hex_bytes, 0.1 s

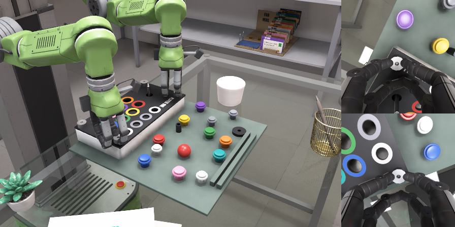R -156 483 624, 0 100 0, 56 0 -83, 10, tips 19 -12 145, 18 14 146, -18 5 146, -18 0 141. L -7 483 856, 0 100 -1, -8 -1 -100, 10, tips 19 10 146, 18 -15 146, -18 4 141, -18 9 146. Base. Camera 551, -1 55 84, 100 2 0

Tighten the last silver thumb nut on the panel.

8077DB80C7F480DA17FFF8008008008008008008008008008008008007FF7D78007FE7FAA15FFF800800800800800800800800800800800800800800800
